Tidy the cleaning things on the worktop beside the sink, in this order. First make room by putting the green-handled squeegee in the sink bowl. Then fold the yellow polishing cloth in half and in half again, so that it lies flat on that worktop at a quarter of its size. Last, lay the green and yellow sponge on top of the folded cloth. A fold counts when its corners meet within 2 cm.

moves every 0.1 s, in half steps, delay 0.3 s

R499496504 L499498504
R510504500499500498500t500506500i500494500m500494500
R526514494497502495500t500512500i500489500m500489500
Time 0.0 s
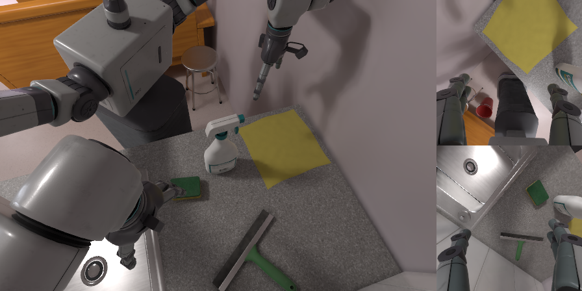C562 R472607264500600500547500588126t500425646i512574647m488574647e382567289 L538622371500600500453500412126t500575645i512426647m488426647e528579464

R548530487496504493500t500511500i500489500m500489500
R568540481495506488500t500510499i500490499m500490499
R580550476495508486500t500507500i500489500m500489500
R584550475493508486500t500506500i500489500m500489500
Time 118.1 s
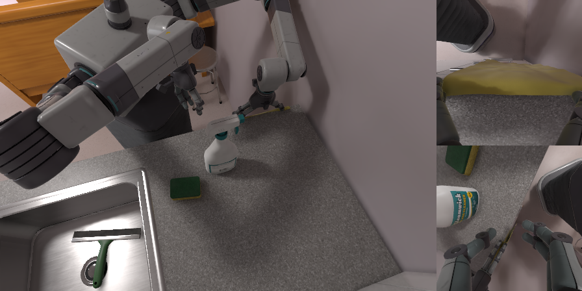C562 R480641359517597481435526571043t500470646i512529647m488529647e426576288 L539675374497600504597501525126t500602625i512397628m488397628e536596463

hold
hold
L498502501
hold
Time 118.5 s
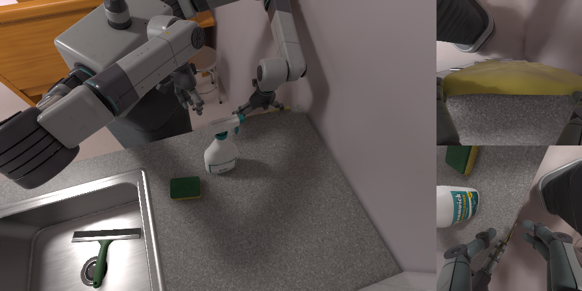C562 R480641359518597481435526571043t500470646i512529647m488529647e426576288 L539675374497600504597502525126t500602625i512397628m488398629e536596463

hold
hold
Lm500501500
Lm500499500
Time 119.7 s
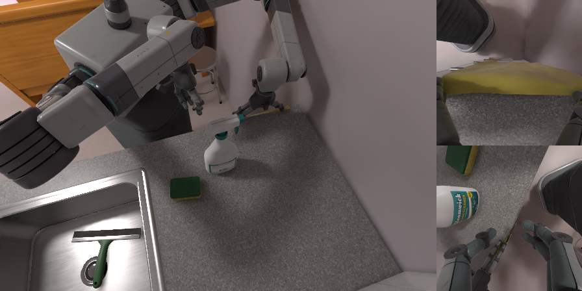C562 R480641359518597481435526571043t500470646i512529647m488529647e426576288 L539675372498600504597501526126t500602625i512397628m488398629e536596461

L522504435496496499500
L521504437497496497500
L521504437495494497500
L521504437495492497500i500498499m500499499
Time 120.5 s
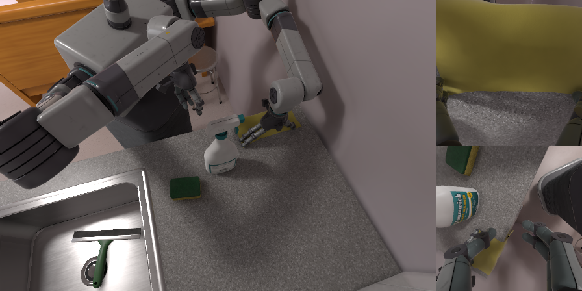C562 R480641359517597481435526571043t500470646i512529647m488529647e426576288 L548675348499600499595502532126t500602625i512397628m488399629e534601443

L526498441489484495500
L528498443489484495500
L529498445489482493500m500499499
L529498449489480493500
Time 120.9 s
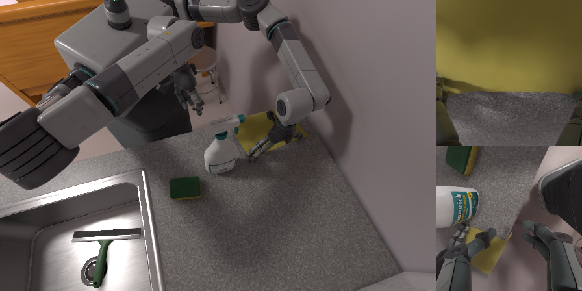C562 R480641359518597481435526571043t500470646i512529647m488529647e426576288 L554675334502600492591502541126t500602625i512398629m488399629e530605430

L527496455491478494500
L526496459491478494500t500499501i500498498
L526496461489478493500
L525494465489480493500i500497498
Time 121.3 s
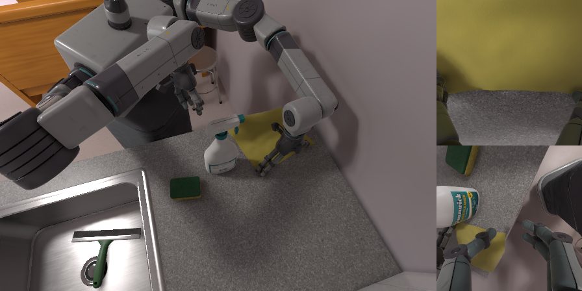C562 R480641359517597481435526571043t500470646i512529647m488529647e426576288 L560674323506599486585502553126t500602626i512399630m488399629e526609421

L521494470491482494500
L515494479495486495500i500499499
L507496489t500501499
hold
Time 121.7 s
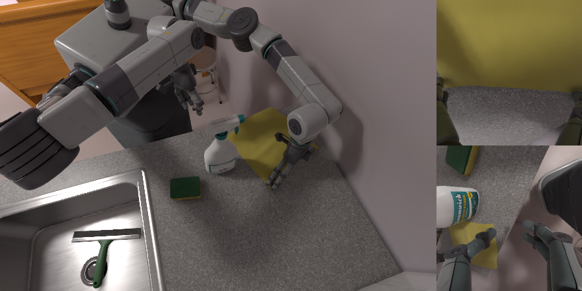C562 R480641359517597481435526571043t500470646i512529647m488529647e426576288 L565674315512598482576503564126t500601626i512397628m488399629e521612413

hold
hold
L491488519500502500500
L483482535501504502500
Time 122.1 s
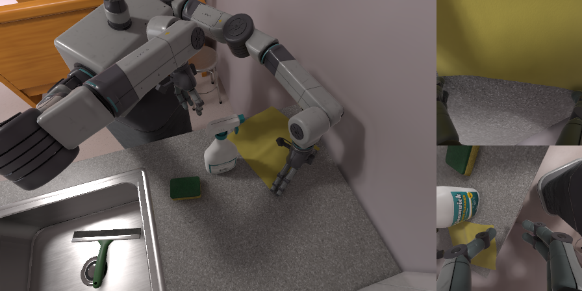C562 R480641359518597481435526571043t500470646i512529647m488529647e426576288 L567674313514597481574502567126t500602626i512399629m488399629e519614410

L482484549505506505500
L481496553509508506500
L486508542509508506500
L490516526
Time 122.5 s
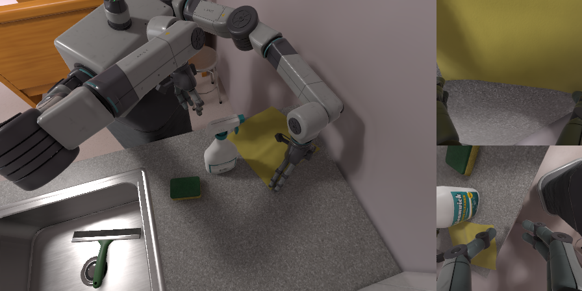C562 R480641359518597481435526572043t500470646i512529647m488529647e426576288 L565672317513597482576502566126t500602625i512399629m488399629e522610415

L494512515
hold
hold
L497498503
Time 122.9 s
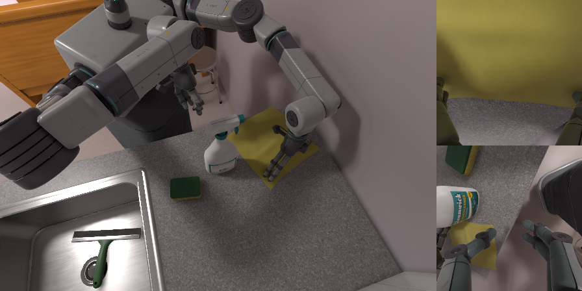C562 R480641359517597481435526572043t500470646i512529647m488529647e426576288 L562674324509599486578502562126t500602625i512399629m488399629e527608422

hold
L498500501
L500502502
L500504502i500498499
hold
L498504501
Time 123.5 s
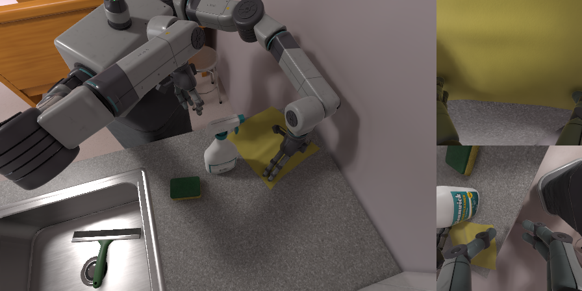C562 R480641359518597481435526571043t500470646i512529647m488529647e426576288 L562674325509599486578502563126t500602625i512399629m488399629e527608422

hold
Li500502501
L499502504500502502500
hold
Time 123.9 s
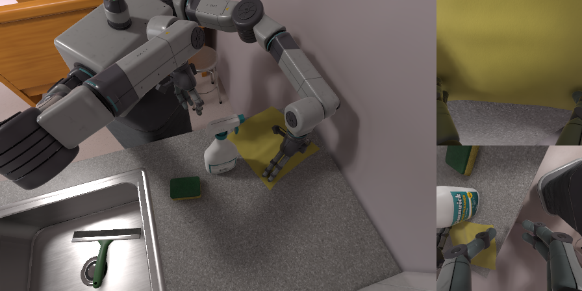C562 R480641359518597481435526571043t500470646i512529647m488529647e426576288 L562675325509599486578501563126t500602625i512396627m488399629e526608422

Li500502501
L500504502
L502504499500496500500
L504504493500492500500t500499501
L505502489500490500500
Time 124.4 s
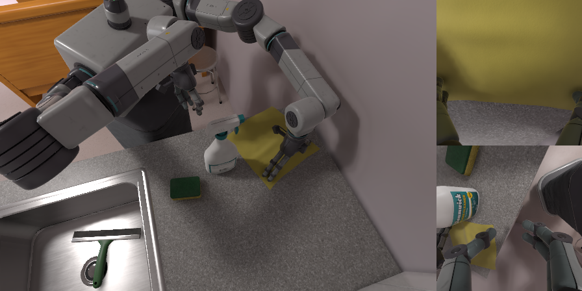C562 R480641359518597481435526571043t500470646i512529647m488529647e426576288 L562675325508599486578502562126t500602625i512398629m488399629e526609422

L505502489500492500500
L506502491500492500500i500499499
L504502491500490498500
L504502491500490498500
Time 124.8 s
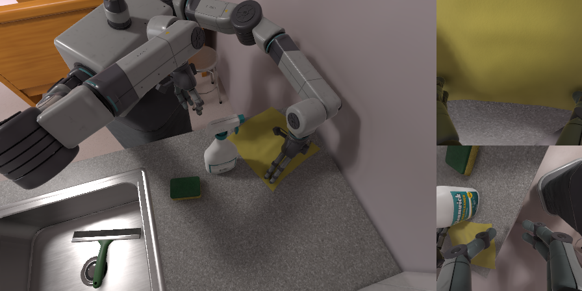C562 R480641359518597481435526571043t500470646i512529647m488529647e426576288 L563674323509599487575502566126t500603625i512399630m488399629e524610418

L504502493500492500500i500498499
Li500498499
Li500499499
Lt500498501
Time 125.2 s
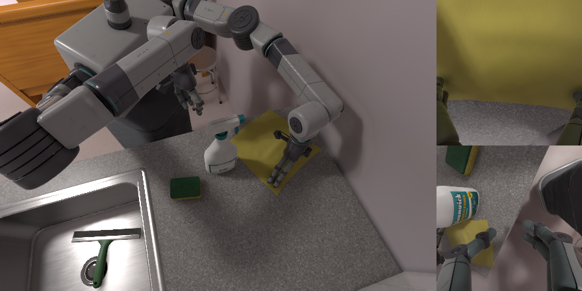C562 R480641359517597481435526571043t500470646i512529647m488529647e426576288 L565674320510599487571502570126t500602625i512398629m488399629e522612415

hold
L497494503500500500500i500501501
R500498502 L494486507
L490474508
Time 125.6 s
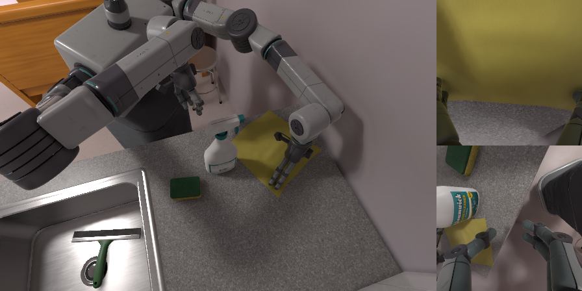C562 R480641359518597481435526571043t500470646i512529647m488529647e426576288 L565675320510599488570502571126t500602626i512397628m488399629e521612414

L489462512t500501500
L489460512
L493472511
L495490505
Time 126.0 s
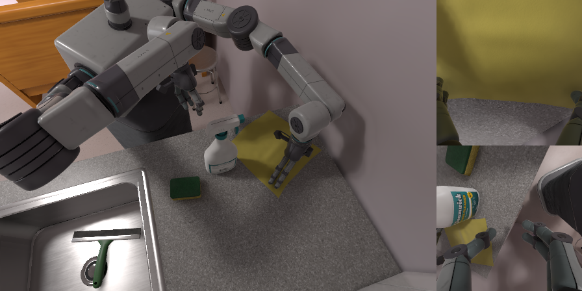C562 R481641359517597481435526571043t500470646i512529647m488529647e426576288 L564671321510599488570501571126t500601626i512397628m488399629e522609416

hold
hold
hold
L497496503498500500500
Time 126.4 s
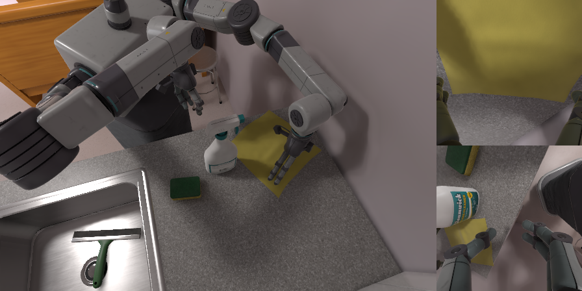C562 R480641359518597481435526571043t500470646i512529647m488529647e426576288 L563668322510599488570501571126t500602626i512397628m488399629e523607417

Lt500499501i500502501m500500501
L499496504t500493506i500508506m500506505
Lt500484514i500518513m500517513
Lt500477517i500524515m500524515
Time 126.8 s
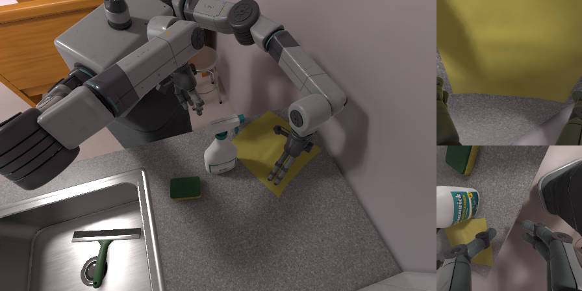C562 R480641359518597481435526571043t500470646i512529647m488529647e426576288 L563667322510599488570502571126t500602626i512398629m488398629e523607417

Lt500479514i500522513m500522513
Lm500514507
hold
Li500502501
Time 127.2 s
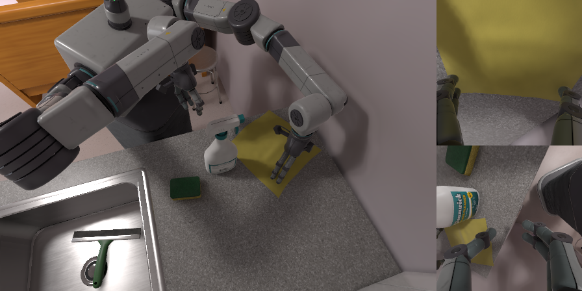C562 R480641359518597481435526571043t500470646i512529647m488529647e426576288 L563667322510599488570502571126t500581642i512420643m488419644e523607417

hold
L499496506500504500500t500495500i500506500m500506500
L497494512502512500500t500489500i500511500m500512500
L496490518502522500500t500489500i500512500m500512500
L497488522502532499500t500490500i500511500m500511500
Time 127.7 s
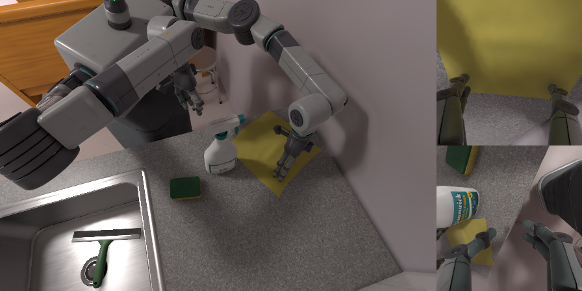C562 R480641359518597481435526571043t500470646i512529647m488529647e426576288 L563667322510599488570502571126t500575646i512426647m488425646e523607417

L498486526504538499500t500493500i500511500m500511500
L495486528504540499500t500494500i500511500m500512500
L496486526504540499500t500495500i500511500m500511500
L496486526504540499500t500494500i500511500m500512500
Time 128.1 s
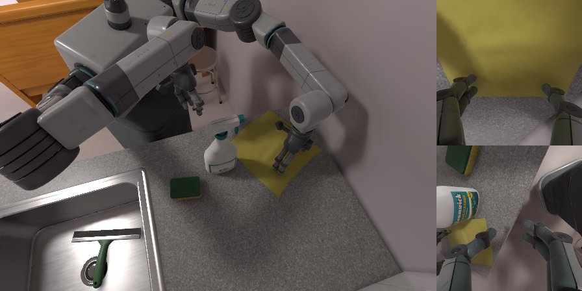C562 R480641359518597481435526571043t500470646i512529647m488529647e426576288 L563666325508599488582500558104t500562646i512440647m488440647e525605421

L496486526504540499500t500493499i500511500m500512500
L495486528504540499500t500492499i500511500m500512500
L495486528506540499500t500491500i500512500m500512500
L496486526506540501500t500491500i500512500m500512500
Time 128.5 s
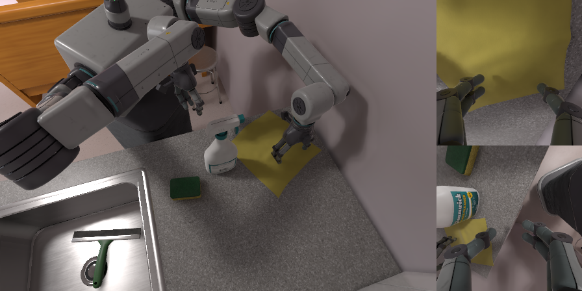C562 R480641359518597481435526571043t500470646i512529647m488529647e426576288 L562664330506599489595498532084t500555646i512454647m488454647e528604426

R509498504 L496486524504540501500t500491500i500505500m500505500
R529498509 L496486526504540499500t500491500i500505500m500505500
R556498515 L495486528504540499500t500489500i500503500
R579498521 L496486526504540499500t500499500
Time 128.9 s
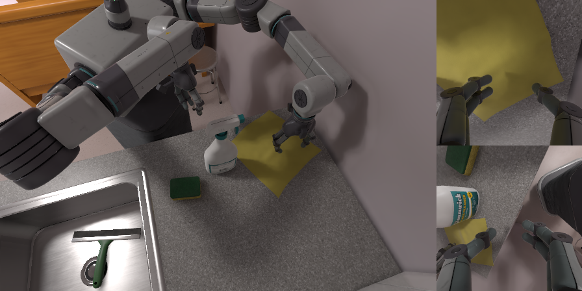C562 R481641359518597481435526571043t500470646i512529647m488529647e426576289 L562661335503600491600497504060t500544646i512467647m488468647e529602430

R596498521 L496486526504540499500t500495499i500507499m500506499
R602496514501500502500 L498486526504538499500t500496500i500501500m500501500
R603494500505498503500 L496486526504540499500
R599494482509496506500e541522518 L494486525504540499500t500499500i500499500
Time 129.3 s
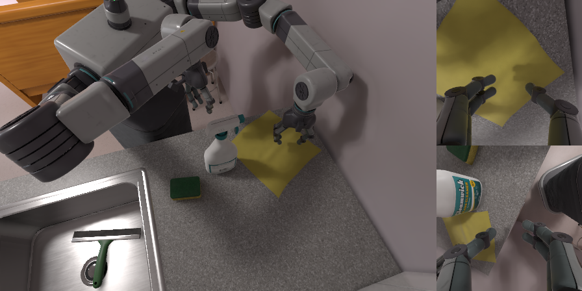C562 R493641362517597481435526572043t500470646i512529647m488529647e436576295 L561659339502600494597497475049t500536646i512470647m488471647e531601433

R595492463510496509500 L492486523506540499500t500498500i500499500m500498500
R593490448514496511500 L494484523506538499500m500499500
R585494438516496512500 L495488521504534501500
R578500430516496512500 L496490518502526500500
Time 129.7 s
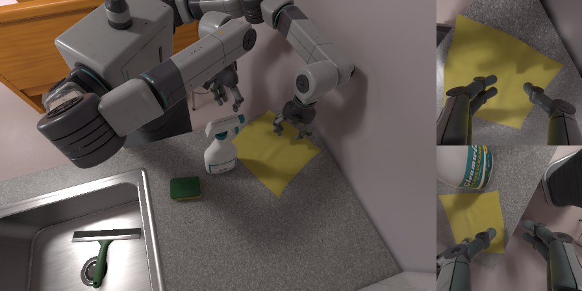C562 R512641361514598484433521572043t500470646i512529647m488529647e444579299 L561657344501600496588497452043t500532646i512472647m488472647e532600436

R567512426512496511500 L497494512502516500500
R548530421508496508500
R528544418505498503500
R511554418 L496496501
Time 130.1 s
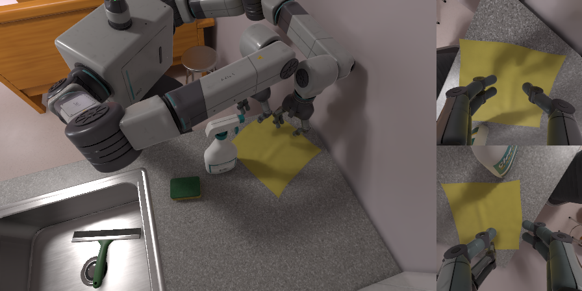C562 R532641347503600496430505571043t500470646i512529647m488529647e451588299 L560655348500600499572499431042t500531645i512471647m488471647e532599439

R501550434
R499540451
R499522471
R498508489
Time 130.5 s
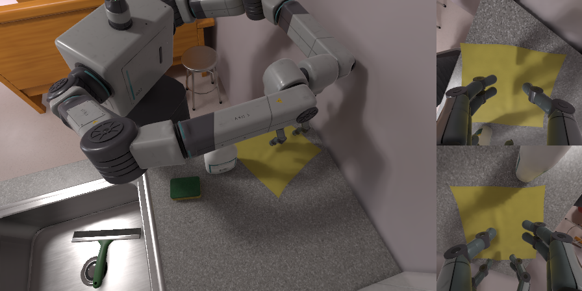C562 R538650331500600500429500570043t500470646i512529647m488529647e450596294 L560655348500600500572500430042t500531645i512471647m488471647e532599439

hold
hold
hold
hold
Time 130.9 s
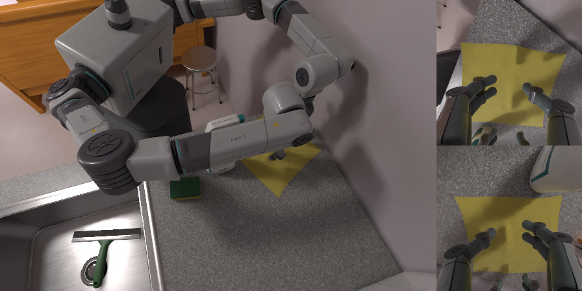C562 R538655325501600499429501570043t500470646i512529647m488529647e449597292 L560655348500600500572500430042t500531645i512471647m488471647e532599439

R500496502
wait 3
R499518504500502500500t500496500i500504500m500504500 L502518500500504498500t500504500i500496500m500496500
R499538506500504500500 L504538501500508498500e500514490
R499556506500506502500 L506556501t500503500i500496500e502522490
R499556504 L504556499498504500500e506530493
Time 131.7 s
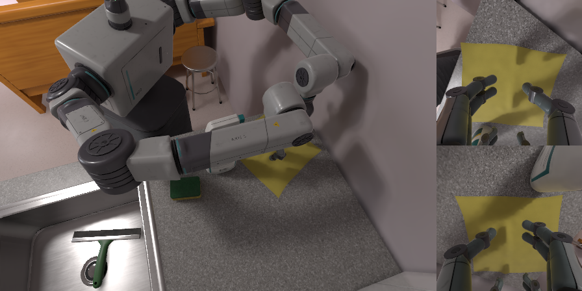C562 R538655325501600499429501570043t500470646i512530647m488529647e449598292 L560655348500600500572500430042t500531645i512471647m488471647e532599439

R497548503500502500500 L502548500498504500500
R498532501e506514501 L500532502
R498514501
L495502503
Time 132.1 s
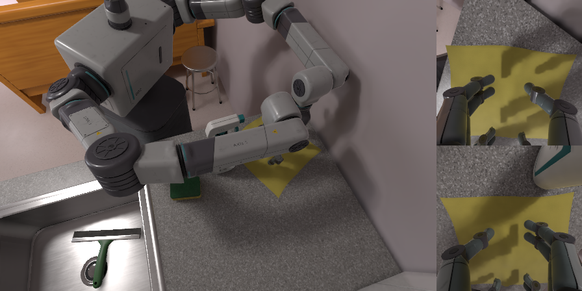C562 R538667326500600499431500572050t500466646i512533647m488533647e451602291 L562667348501600500568499427049t500534645i512467647m488468647e534604439

hold
hold
Lm500499500
R498502501i500500499m500500499
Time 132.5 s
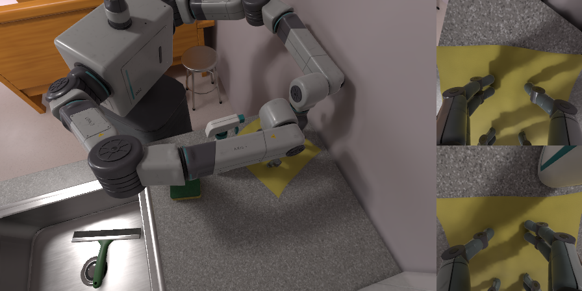C562 R538669326500600499431501573050t500466646i512533647m488533647e451602292 L561670348501600499568499427049t500534645i512467647m488468647e534604439

R498504501 L500502502m500499500
L500504502
hold
R500504500
Rm500501501
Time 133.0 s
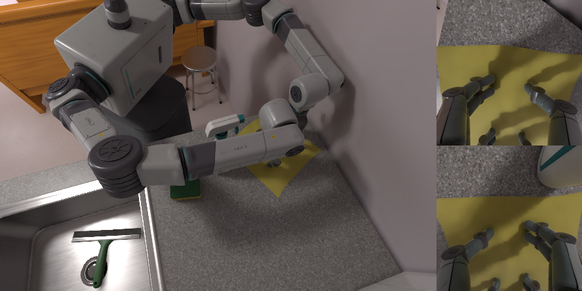C562 R538670326500600500431501573050t500466646i512533646m488533646e451603292 L562670348501600499568499427049t500534645i512467646m488467646e534604439

Ri500500501
Lm500498501
Ri500500501 L500504502
R498504500501502502500 L500506502501500502500
R500506500503502503500 L500506500503498503500
hold
R498506500
